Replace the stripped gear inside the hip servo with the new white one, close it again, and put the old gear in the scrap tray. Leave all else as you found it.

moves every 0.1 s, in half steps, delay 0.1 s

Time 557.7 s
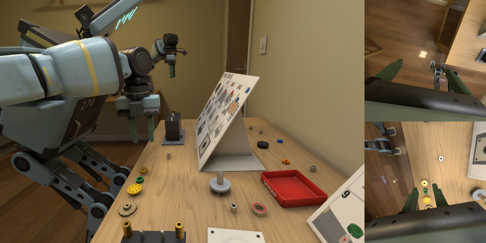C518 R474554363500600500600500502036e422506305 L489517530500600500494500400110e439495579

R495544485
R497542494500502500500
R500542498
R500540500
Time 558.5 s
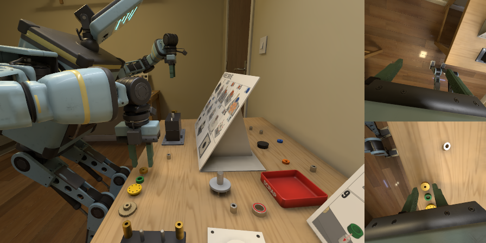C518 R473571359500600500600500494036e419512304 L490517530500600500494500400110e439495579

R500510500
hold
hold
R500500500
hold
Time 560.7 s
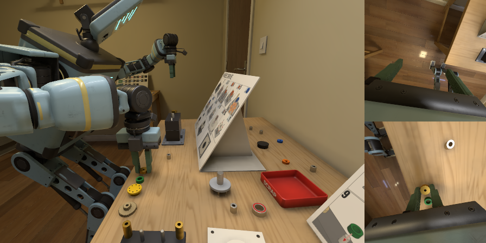C518 R473575359500600500600500494024e419513304 L490517530500600500494500400110e439495579

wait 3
R500490500
R500480500
R500470500
R500464502
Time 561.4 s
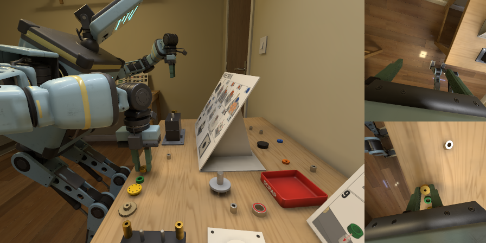C518 R473572359500600500600500494023e419512304 L490517530500600500494500400110e439495579

R500456502
R500448502
R500442500
R502438500e504476499
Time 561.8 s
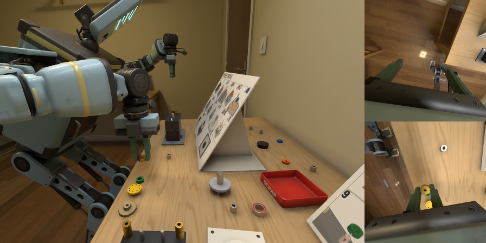C518 R473563359500600500600500494023e419510304 L490517530500600500494500400110e439495579

R503436504
R504436511
R510444531
R518458550
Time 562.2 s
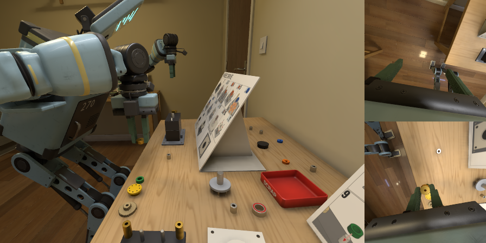C518 R473549360500600500600500494023e421505304 L489517530500600500494500400110e440496578

R524474563
R527490568
R530496572
R530496572e564490545
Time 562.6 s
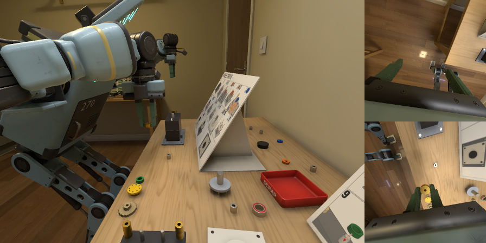C518 R478543373500600500600500494023e434503311 L490517530500600500494500400110e440496578

R528496572e560488548
R526498570
R523496569
R523492565
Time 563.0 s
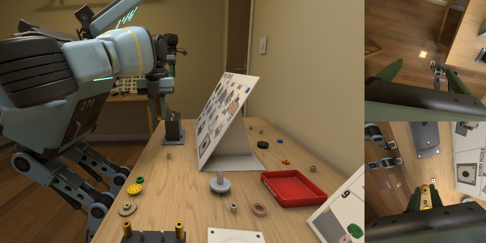C518 R484543388500600500600500494023e447501322 L490517530500600500494500400110e440496579

R524494561
R523496559
R523498555
R519500547
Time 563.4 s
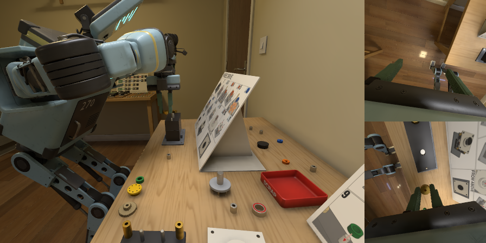C518 R489541404500600500600500494023e459500336 L490517530500600500494500400110e440496579

R515512536
R508524523
R504528509
R500524502
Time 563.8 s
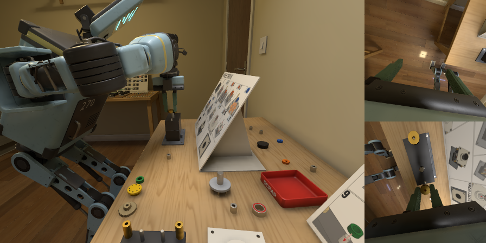C518 R492544410500600500600500494023e462502340 L490517530500600500494500400110e440496579

hold
hold
R500500500
hold
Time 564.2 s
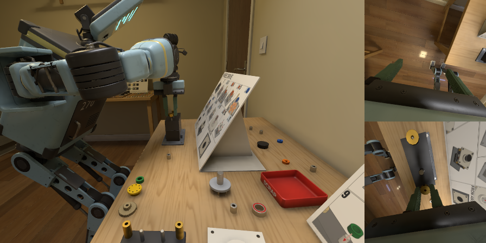C518 R492547411500600500600500494023e462503340 L490517530500600500494500400110e440496579

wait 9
R500502502
hold
R500504502e500494500
R502506502
R502506500
